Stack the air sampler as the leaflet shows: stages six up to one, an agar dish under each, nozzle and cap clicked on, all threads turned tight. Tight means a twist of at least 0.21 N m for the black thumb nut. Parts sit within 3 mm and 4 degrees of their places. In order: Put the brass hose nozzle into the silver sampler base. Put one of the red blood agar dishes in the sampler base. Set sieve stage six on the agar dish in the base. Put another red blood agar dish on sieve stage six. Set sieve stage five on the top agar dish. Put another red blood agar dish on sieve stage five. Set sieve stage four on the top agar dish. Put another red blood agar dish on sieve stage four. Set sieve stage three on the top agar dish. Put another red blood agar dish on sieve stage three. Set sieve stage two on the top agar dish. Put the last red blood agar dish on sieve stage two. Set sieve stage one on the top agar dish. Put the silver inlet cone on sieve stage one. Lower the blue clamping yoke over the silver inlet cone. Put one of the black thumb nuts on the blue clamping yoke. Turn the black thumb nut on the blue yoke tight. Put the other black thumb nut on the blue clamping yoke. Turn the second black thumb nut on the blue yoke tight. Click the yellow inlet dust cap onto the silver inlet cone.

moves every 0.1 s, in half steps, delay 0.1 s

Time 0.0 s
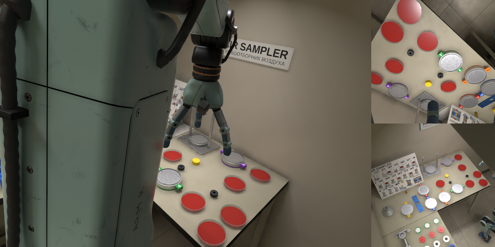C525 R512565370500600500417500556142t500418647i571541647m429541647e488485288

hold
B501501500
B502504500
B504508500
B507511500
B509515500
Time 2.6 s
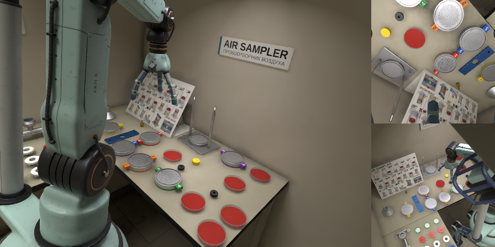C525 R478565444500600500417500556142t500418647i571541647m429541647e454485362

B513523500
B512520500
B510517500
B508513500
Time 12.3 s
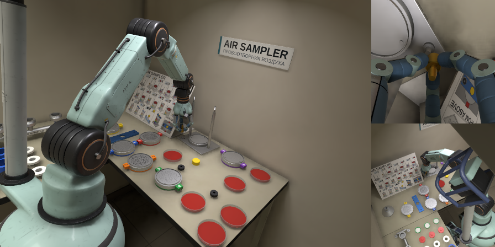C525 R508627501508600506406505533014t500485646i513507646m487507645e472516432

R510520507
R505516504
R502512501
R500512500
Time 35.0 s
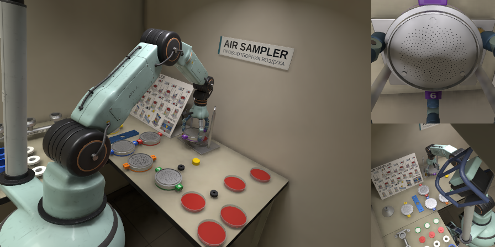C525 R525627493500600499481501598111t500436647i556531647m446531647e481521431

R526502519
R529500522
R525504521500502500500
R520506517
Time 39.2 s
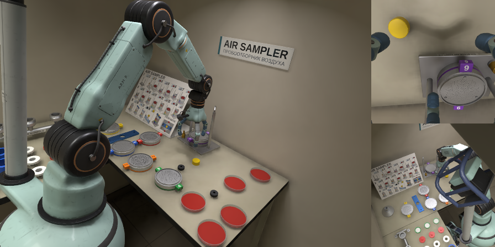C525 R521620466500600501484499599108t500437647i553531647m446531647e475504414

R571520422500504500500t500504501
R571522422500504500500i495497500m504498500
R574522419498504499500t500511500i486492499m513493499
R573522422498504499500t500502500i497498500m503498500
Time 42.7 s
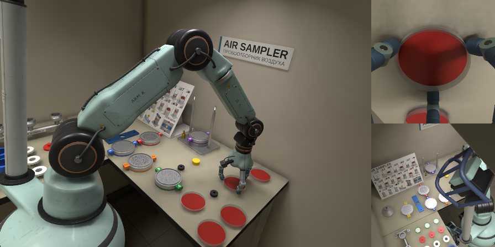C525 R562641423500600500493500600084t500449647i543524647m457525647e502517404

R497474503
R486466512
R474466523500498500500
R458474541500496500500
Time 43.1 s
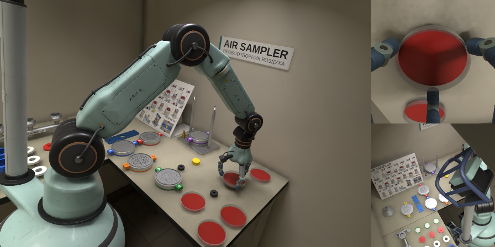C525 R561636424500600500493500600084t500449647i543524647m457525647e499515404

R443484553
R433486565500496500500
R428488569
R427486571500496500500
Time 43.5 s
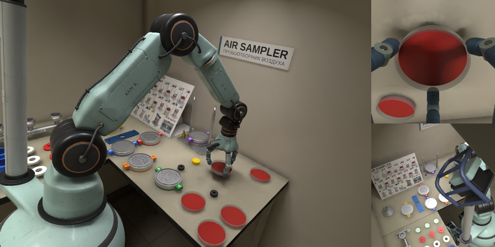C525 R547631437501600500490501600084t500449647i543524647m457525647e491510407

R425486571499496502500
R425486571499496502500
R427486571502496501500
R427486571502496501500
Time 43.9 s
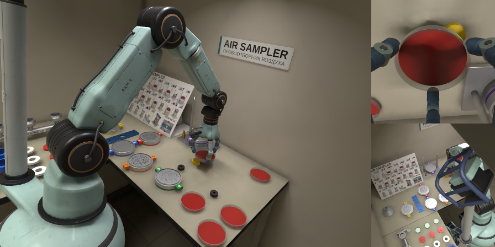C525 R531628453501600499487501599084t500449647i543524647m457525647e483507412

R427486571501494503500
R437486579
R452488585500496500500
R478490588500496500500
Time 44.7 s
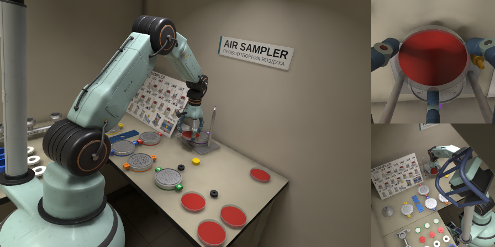C525 R519624487501600499483501598084t500449647i543524647m457525647e477513426

R550500547
R540500534
R528500524m517489497
R513500511
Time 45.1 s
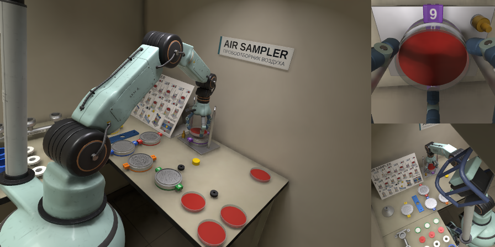C525 R529624496500600499482501598084t500449647i543524647m457525647e483523432

R503500503
hold
hold
R500510500
R502520501
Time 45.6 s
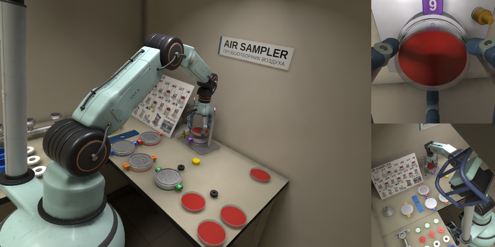C525 R530624497501600500482500598084t500449646i543524647m457524647e483525433

R502524501
R500520500
hold
hold
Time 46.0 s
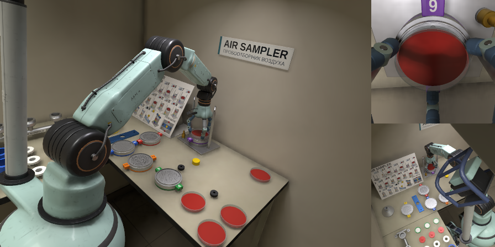C525 R530628497501600500482500598084t500449646i543524647m457524647e484527434

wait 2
R500502500t500506500i491495499m509495499
Rt500501500i500500501m500500501
Rt500498500i502501500m498501500
Rt500496500i504502500m497502500
Rt500494500i506503500m495503500
Ri505503500m495503500
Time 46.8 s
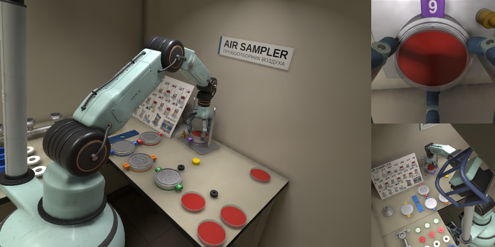C525 R530629497501600500482500598090t500446647i546526647m454526647e484527434

Rt500498500i503502500m497502500
hold
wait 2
R500486500t500489500i510506500m490506500
R497472497t500486500i512508500m488508500
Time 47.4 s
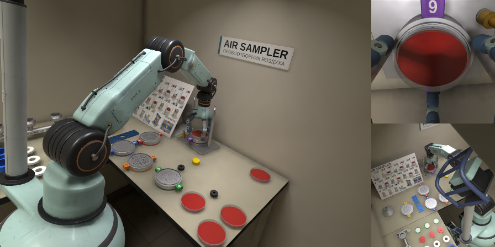C525 R530629497501600500482500598098t500443647i550528647m451528647e484527434

R486466485
R472466474500498500500
R454472466500492500500
R441486462500486500500
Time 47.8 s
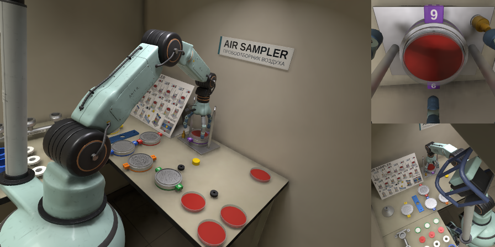C525 R527622495501600500482500598125t500429647i561536647m439535647e481521431

R425498464500478500500
R418506468498470499500
R414510468497466501500
R410510467499464502500
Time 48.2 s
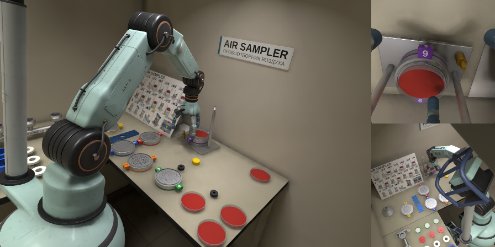C525 R512621487501600500466500594126t500429647i561536647m439536647e473510425

R410510467499464502500
R406510466497464501500
R408510467498464499500
R410510467500464500500
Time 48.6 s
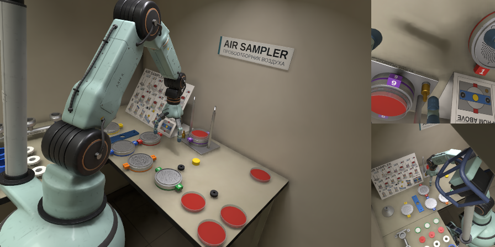C525 R492623480501600500442501581126t500429647i561536647m439536647e465503420

R406512466499464502500
R406512466499464502500
R408510467499464502500
R410510467499464502500
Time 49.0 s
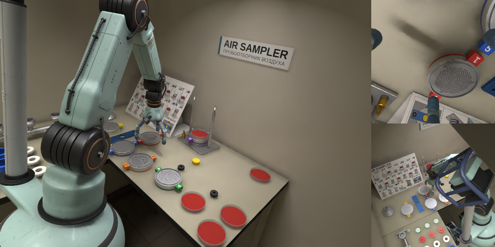C525 R471625472501600500422501562126t500429647i562536647m439536647e457498415

R407510468499464502500
R411510470499466502500
R423510471499470502500
R436508476499474502500
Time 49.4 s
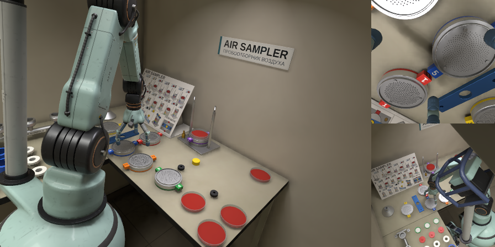C525 R451628466501600501408500539126t500429647i562536647m439536647e451495413

R451504482499482502500
R468502490500488500500
R485502493
hold
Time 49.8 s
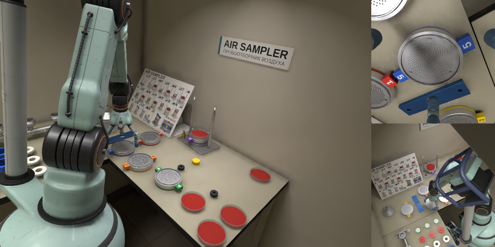C525 R441629462501600501403500525126t500429647i562536647m439536647e447494412

hold
hold
R497508510
R493516517499500502500
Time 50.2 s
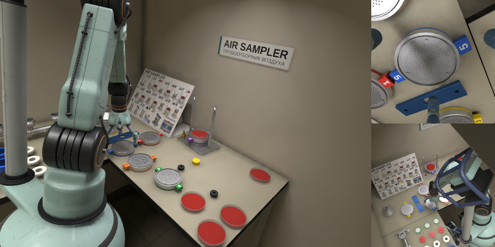C525 R440629461500600501403500525126t500429647i562536647m439536647e447494412

R492524518
R495528517500502500500
R496530511500502500500
R499530504
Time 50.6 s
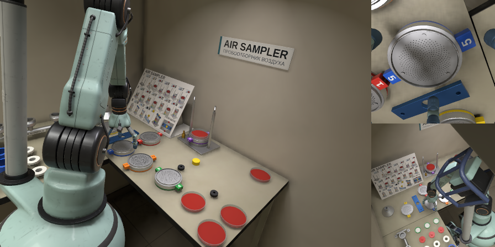C525 R439634465500600500403500525126t500429647i562536647m439536647e447498418

R500528500
R500522500
R500514500
hold
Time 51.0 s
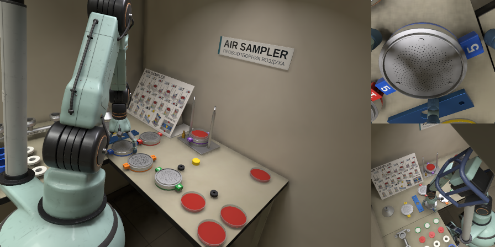C525 R438639465500600500403500525126t500429647i562536647m439536647e446501423

hold
Rt500507500i496497500m504497500
Rt500512500i491494500m509494500
Ri491494500m509494500
Rt500499500i499499500m501500500
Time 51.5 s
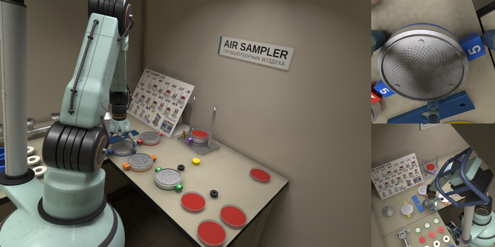C525 R438640465500600500403500526117t500434647i558533647m442533647e446501424

Rt500505502i491495502m508496502
Rt500513502i482489502m517490502
Rt500517501i478488501m521488501
hold
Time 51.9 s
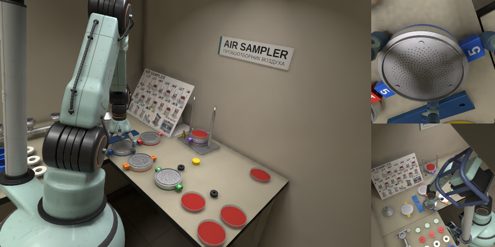C525 R438640465500600500403500526112t500436648i556532647m445532648e446501423

hold
R500486500i480488500m520488500
R500470500
R504452501
R511440504
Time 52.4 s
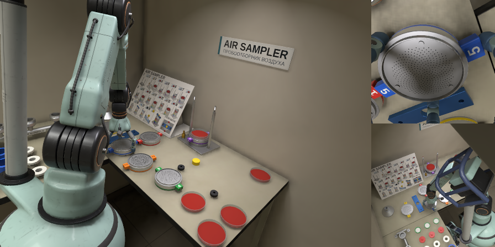C525 R438637465500600500403500525111t500437648i555532647m445532648e447500421

R530442510
R551448516500502500500
R570450524
R583448529500502500500
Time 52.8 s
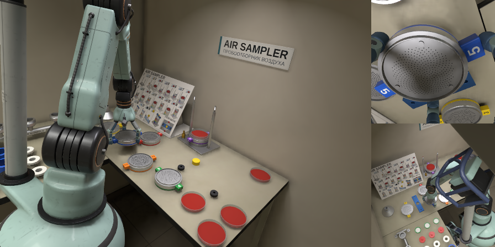C525 R445625467500600500403500526111t500437648i555532647m445532648e449495412

R587446530
R589446530498502499500
R587446530
R587446530501502498500
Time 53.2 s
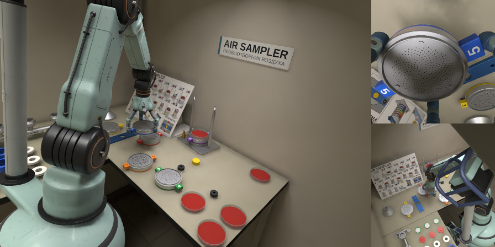C525 R461615473499600500404499527111t500437648i555532647m445532648e453494409

R587446530501504498500
R587446530
R587448530501502498500
R589446530
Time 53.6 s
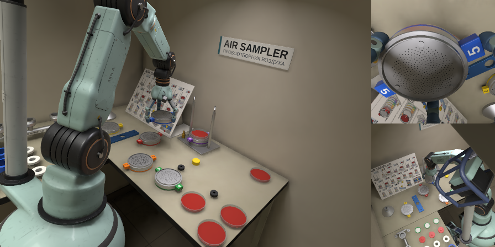C525 R480603479499600499404499529111t500437648i555532647m445532648e458495410

R587448530501502498500
R587448530501504498500
R589446530
R587446530
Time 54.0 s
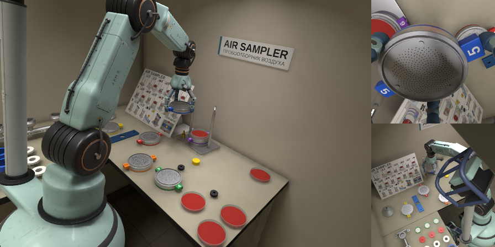C525 R502590487499600500405499531111t500437648i555532647m445532648e464499414

R581450528500502500500
R574456526
R560466521501502498500
R545482516
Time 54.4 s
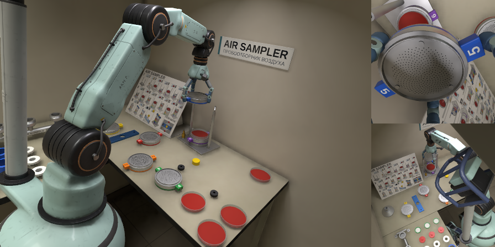C525 R520579493499600499405499532111t500437648i555532647m445532648e473507421

R528506511
R515532507
R506556502
R502574501
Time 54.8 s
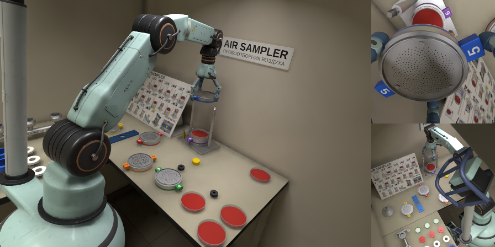C525 R527580495500600499406500533111t500437648i555532647m445532648e477512425

R500584500t500515500i480487500m519487500
R500586500
R500588500
R500586500
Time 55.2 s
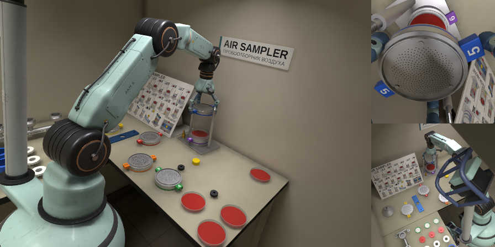C525 R528598495500600500406500533111t500436647i555532647m445531648e479515427

R500580500
R500572500
R500554500
R500536500
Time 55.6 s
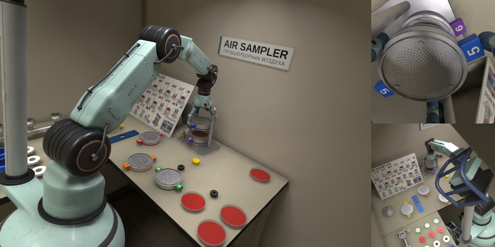C525 R528616495500600500405500533111t500436647i555531647m445531648e481520430

R500518500
hold
hold
hold
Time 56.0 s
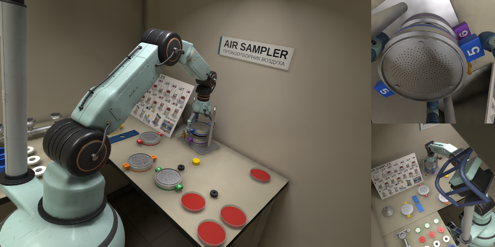C525 R528621495500600500405500533111t500436647i555531647m445531648e482521431

hold
R500506500502502501500
R500512500
R500516500
R500516500
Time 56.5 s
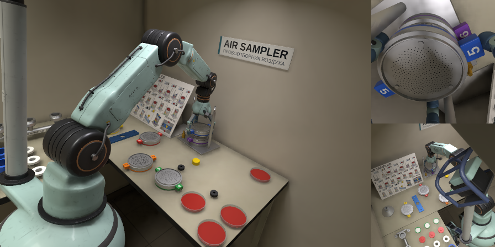C525 R528623495499600500406499534111t500436647i555531647m445531648e482522431

R498516499
R498516499
R500514500
R502512501
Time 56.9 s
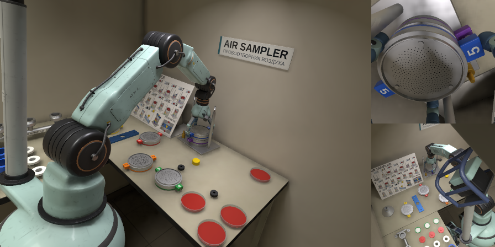C525 R527627495499600500406499534111t500436647i555531647m445531648e483523432

R500508500
hold
R500500500502500501500
Ri481487500
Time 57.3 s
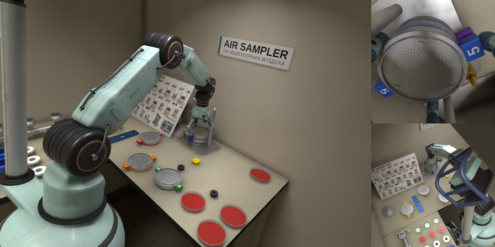C525 R527628495499600501406499533111t500436647i555531647m445531648e483524433

hold
Rt500514501i483488501m518489501
Rt500506501i492495501m508495501
Rt500499500i500501500m499500500
Rt500498500i502502500m498501500
Rt500496500i504502500m496502500
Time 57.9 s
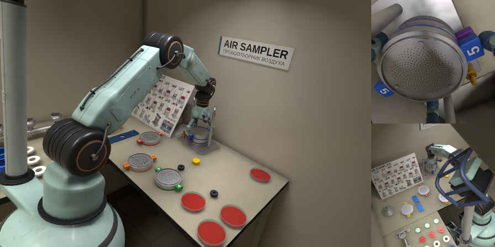C525 R527628495499600501406499534113t500435647i556532647m444531648e483524432

Ri503502500m497502500
Rt500496500i502501500
hold
Rt500499499i501501499m499501499
hold
Ri501501499m499501499
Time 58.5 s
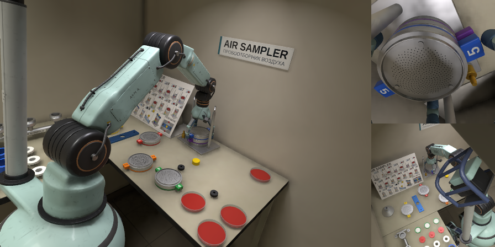C525 R527628495499600501406499534123t500430647i560534647m440534647e483524432

hold
Rm499501500
hold
R500490500
R500476500
R501454498
